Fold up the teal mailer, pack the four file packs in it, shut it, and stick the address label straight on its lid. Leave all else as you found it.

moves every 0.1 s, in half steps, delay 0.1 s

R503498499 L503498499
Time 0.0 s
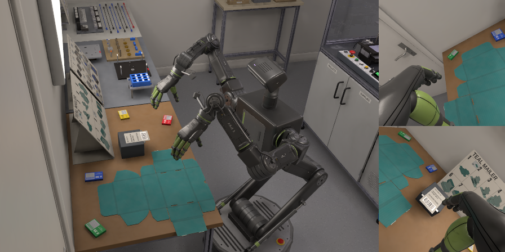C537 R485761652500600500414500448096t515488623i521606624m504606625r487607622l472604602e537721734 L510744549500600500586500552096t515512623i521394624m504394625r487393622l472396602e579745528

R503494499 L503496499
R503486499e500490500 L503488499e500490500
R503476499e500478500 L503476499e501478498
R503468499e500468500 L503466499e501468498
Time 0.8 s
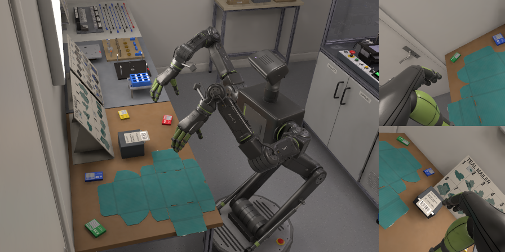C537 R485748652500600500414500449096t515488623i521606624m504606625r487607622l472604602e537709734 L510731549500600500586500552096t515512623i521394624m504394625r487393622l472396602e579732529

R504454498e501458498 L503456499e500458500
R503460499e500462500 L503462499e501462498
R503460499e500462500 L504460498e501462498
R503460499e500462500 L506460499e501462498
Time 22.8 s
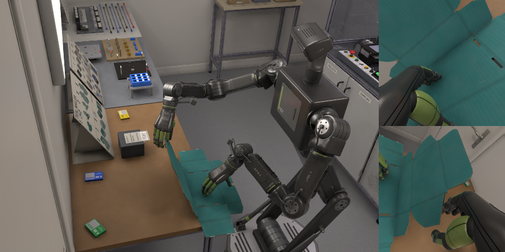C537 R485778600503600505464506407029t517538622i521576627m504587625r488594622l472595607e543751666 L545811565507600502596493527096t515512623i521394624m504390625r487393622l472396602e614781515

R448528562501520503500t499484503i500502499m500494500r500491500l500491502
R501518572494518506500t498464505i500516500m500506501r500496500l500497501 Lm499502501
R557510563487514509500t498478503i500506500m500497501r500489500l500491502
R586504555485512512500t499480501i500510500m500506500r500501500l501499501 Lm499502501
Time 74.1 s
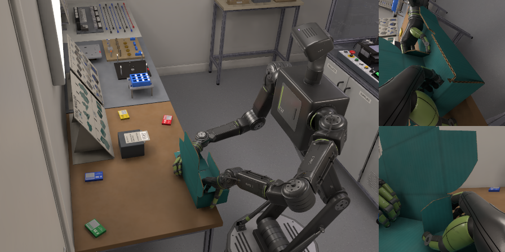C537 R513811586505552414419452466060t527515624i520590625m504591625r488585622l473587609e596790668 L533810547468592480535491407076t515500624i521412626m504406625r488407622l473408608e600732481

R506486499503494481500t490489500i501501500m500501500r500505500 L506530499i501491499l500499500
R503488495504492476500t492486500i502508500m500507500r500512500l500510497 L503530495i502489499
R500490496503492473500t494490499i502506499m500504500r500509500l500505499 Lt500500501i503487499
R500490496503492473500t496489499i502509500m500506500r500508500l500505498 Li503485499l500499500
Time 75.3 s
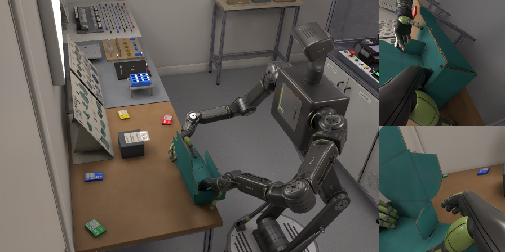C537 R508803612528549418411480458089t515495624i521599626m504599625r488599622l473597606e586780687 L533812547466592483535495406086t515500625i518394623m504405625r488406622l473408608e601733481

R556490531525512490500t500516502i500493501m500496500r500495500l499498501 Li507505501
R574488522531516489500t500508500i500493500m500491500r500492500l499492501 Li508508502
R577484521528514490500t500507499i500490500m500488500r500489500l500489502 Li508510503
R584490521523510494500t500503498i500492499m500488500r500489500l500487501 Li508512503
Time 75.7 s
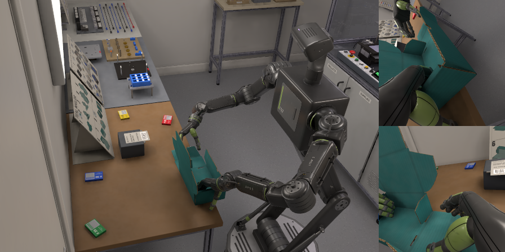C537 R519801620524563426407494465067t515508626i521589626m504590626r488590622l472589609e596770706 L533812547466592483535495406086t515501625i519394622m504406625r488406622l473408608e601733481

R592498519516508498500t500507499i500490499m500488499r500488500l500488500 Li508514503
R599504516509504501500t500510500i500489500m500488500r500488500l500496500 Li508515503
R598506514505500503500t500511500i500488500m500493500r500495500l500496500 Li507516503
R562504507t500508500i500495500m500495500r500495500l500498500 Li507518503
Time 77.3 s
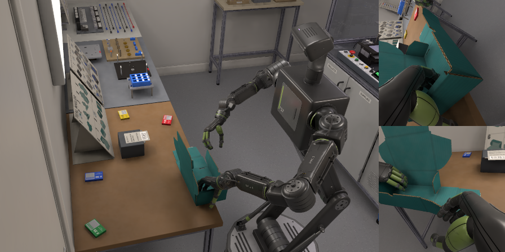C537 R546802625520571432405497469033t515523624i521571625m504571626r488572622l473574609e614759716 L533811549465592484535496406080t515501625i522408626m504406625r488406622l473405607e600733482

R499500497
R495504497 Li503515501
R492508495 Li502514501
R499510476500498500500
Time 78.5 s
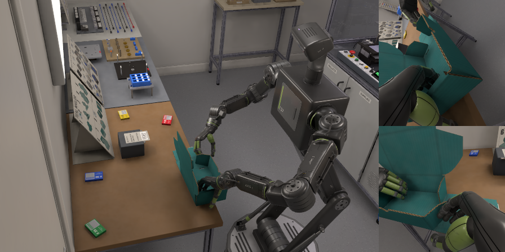C537 R534804608523570433405501468031t515523624i521568625m504570626r488571622l473573609e600776699 L533811549466592483534496406080t515501625i521408625m504406625r488406622l473405607e600733482

R511498457t501520495i500491498m500494498r500493500l500493500
R520498465t503531489i500484495m500491497r500494500l500493500 Li503511502
R520498473t506541480i499478492m500488496 Li503509502
R519500481t507532484
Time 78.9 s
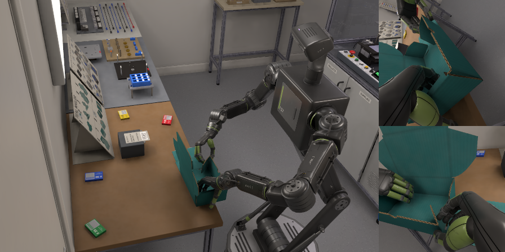C537 R537804600523571433405501468006t513540621i521560624m504562623r488564622l473566609e601780694 L533811548466592483535496406079t515501625i521410626m504406625r488406622l473405607e600733481

R518502488t507523488i499481492m500492498r500496500l500496500 Li504506501
R514502490i500479491r500496500 Li504503501
Rt507523488i501478491m500492497r500496500l500496500 Li505501501
Rt508525487i503477491m501491497r500496500l500497500 Li505499500
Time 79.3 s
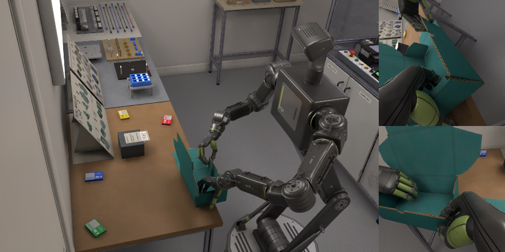C537 R539804598522570433405500468000t512544620i517559623m504559623r488560622l473562609e603781693 L533811548466592483535496406077t515501625i520413626m504406625r488406622l473405607e601733481

Rt508525487i502478491l500497500 Li505498500
Rt506523488i499479491r500497500l500497500 Li505496500
Rt506520491i501484494m500493497 Li505495500
Rt505515494i499486495m500494498 Li506494500
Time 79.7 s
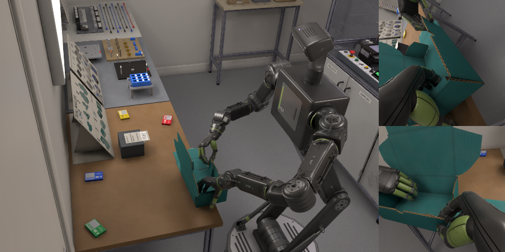C537 R539804598522571433405500468000t514544620i522558624m505558623r488556622l473558609e603781693 L533811548466592483535495406077t515501625i520413626m504406625r488406622l473405607e601733481

R504502493t503511496i498490496m500496498 Li506493500
R497500498t501505498i500496498m500498499 Li506492500
R486498503t500500499i502500500m500500499r500501500l500501500 Li506491499
R477498516t500499499i501503500m500503500r500503500l500503500 Li506490499
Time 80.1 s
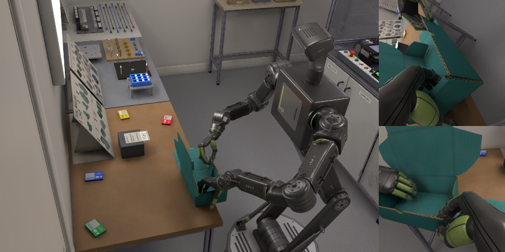C537 R538804599523571433405501468001t514541621i522558624m505557623r488555622l473557609e602780694 L533811547466592483535495406079t515501625i521410626m504406625r488406622l473405607e601733481

R469498533t500501499i501501500m500501500r500502500l500502500 L507530497490500493500i506491499
R471494560t500500499i500502500m500503501r500503500l500503500e494470539 Li506493499
R475488584499500502500t500497500i500503500m500505501r500506500l500506500
R484486592498500503500t500482502i500515500m500516501r500516500l498518500 L507526497i507497500
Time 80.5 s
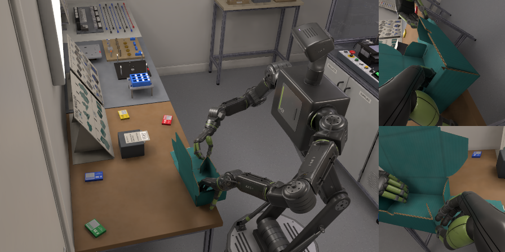C537 R532802610523571433405500468007t514539621i523561625m505561624r488559622l473562609e600774702 L533811547466592483535495406082t515501625i521402624m504406625r488406622l473405607e601733481

R491488587500500504500t501490503i499505501m500505501r500508500l500508500 Li507499501
R496492562509504508500t501482503i499513501m500513501r500511500l500514500 Li507500501
R495494533519506515500t501493501i499502500m499503500r500504500l501503500 Li506502501
R496496517524508518500t501488501i499509500m499510501r500511500l500510500 Li506503501
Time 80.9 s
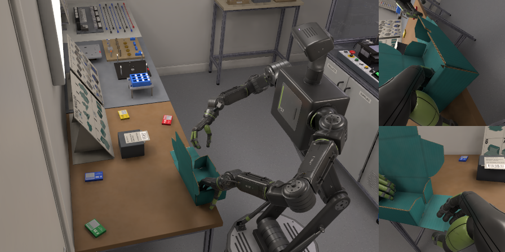C537 R531800625516576437405495470038t515521624i522574626m505574625r488573622l473577610e604765712 L533811548466592483535495406084t515501625i521400625m504406625r488406622l473405607e601733481

R496498514524508518500t500498500i499500500m500501500r500503500l500500499 Li506505501
R496498514524510518500t500492500i499507500m500507500r500508500l500507499 Li506506501
R496498514526510519500t500498500i500502500m500501500r500502500l500501499 Li506507501
R496498514526510519500t500493500i500507500m500507500r500506500l500507500 Li506508502
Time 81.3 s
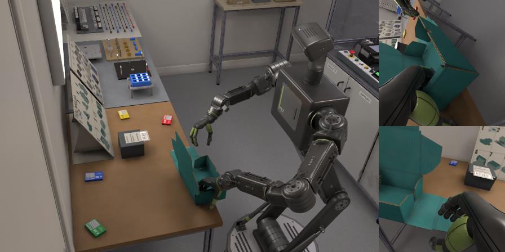C537 R529801629500588452404486475050t515515624i521579626m504579625r488580622l473582609e609768709 L533811548466592483535495406083t515501625i521400624m504406625r488406622l473405607e600733481

R493498515526508519500t500497500i500502500m500502500r500502499l500502500 Li506509502
R494498513524508518500t500494500i500506500m500506500r500505499l500505500 Li506510502
R494498513524508518500t500497500i500503500m500502500r500503500l500502500 Li506510502
R495500511526510519500t500495500i500505500m500505500r500505500 Li505511502
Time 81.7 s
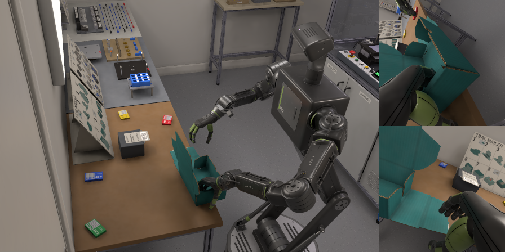C537 R527800633484594469405477478060t515510624i521584626m504584625r488585621l473587609e613773705 L533811548466592483535495406083t515501625i521401625m504406625r488406622l473405607e600733482

R495500511526510519500l500502500 Li505512502
R495498511526508519500t500496500i500504500m500505500r500504500l500504499 Li505512501
R495496511524508518500t500497500m500503500 Li505513501
R496498507516506513500 Li505513501
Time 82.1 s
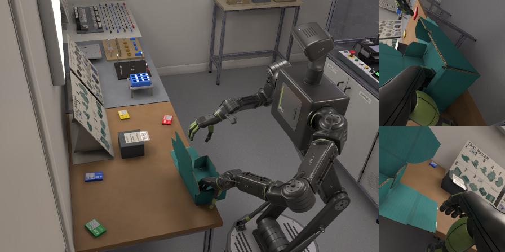C537 R526800637469594489408467480068t515505625i521589626m504589625r488589622l473591608e618778698 L533811548466592483535496406082t515501625i521403625m504406625r488406622l473405607e600733482

R497498501507502504500 Li505514502
hold
Li504514502
R501500498 Li504515502
Re482484524
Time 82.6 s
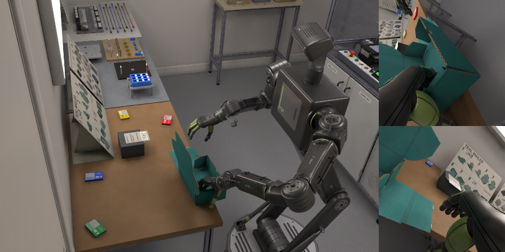C537 R525800637467594492408466479069t515505625i521589626m504589625r487589622l473591608e618778697 L533811548466592483535496406082t515501625i521403625m504406625r488406622l473405607e600733482

Re461466549 Li504516502
Re450454556
Re445450552
Re444448547 Li504516501
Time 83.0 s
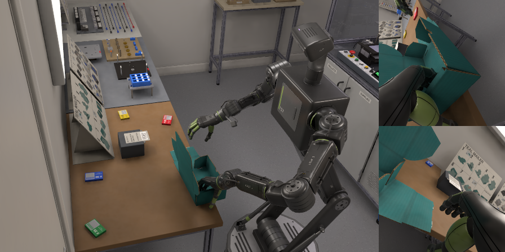C537 R525800637467594492408466480069t515505625i521589626m504589625r487589622l473591608e608769708 L533811549466592483535496406082t515501625i521404625m504406625r488406622l473405607e600733482

Re443448540 Li504516501
R499498497e445448534
Re448448526 Li504517501
Re449450520
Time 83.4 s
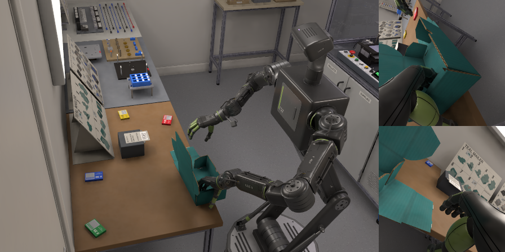C537 R525800637467594492408466480069t515505625i521589626m504589625r487589622l473591608e596758716 L533811549466592483535496406081t515501625i521405625m504406625r488406622l473405607e600733482

Re451454516
Re455458511
Re464464508
Li504517502
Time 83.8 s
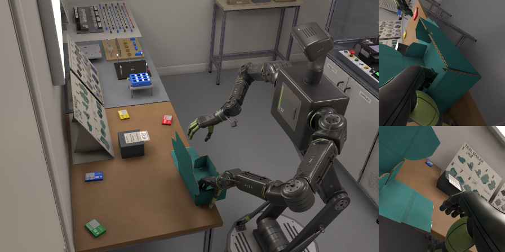C537 R525800637467594492408466480069t515505625i521589626m504589625r487589622l473591608e587749718 L532811549466592483535496406081t515501625i521405625m504406625r488406622l473405607e600733482

hold
hold
R500510488496498514500t500497500i500503500m500503500r500503500l500502499
R500520478493498529500t500495500i500505500m500505500r500505500l500504499
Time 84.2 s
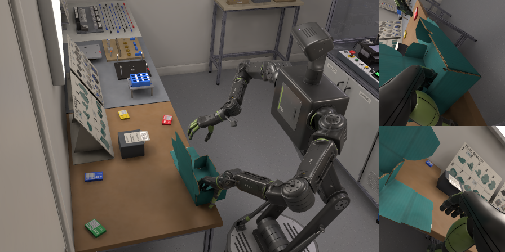C537 R525800637465593492409464480070t515505625i521589626m504589625r487590622l473591608e588750718 L533811549466592483535496406081t515501625i521405626m504406625r488406622l473405607e600733482

R500524474493496533500e529548481
R500524474493496533500t500495500i500504500m500504500r500504500l500504499e529544481 Li504518501
R500526474493498533500r500503500
R501526472491498532500t500497500i500503500m500503500r500503500l500502499
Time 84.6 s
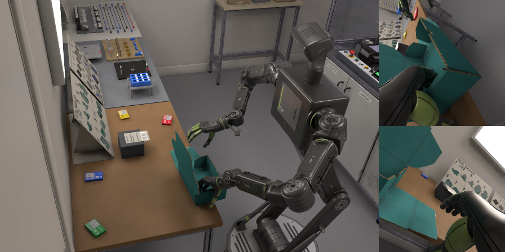C537 R524805632444581485421442480081t515499625i521595626m504595625r487595622l473596607e595761713 L533811549466592483535496406081t515501625i521405626m504406625r488406622l473405607e600733482

R500526471491498532500
R495522468492498531500l499502499 Li503518500
R478514464496500521500
R461498468498500511500
